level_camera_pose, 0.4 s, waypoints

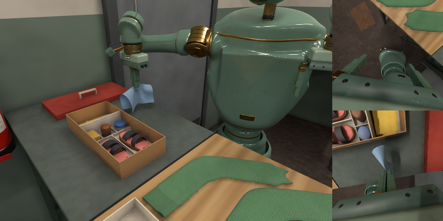R -117 289 752, 0 100 0, -72 0 70, 2. L 423 231 520, 0 100 0, -93 0 36, 110. Base. Camera 414, 0 47 88, 100 0 0
R471572438500600500428500570002 L606558380500600500407500536110 B500500500

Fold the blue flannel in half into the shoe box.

R471572438500600500428500570000
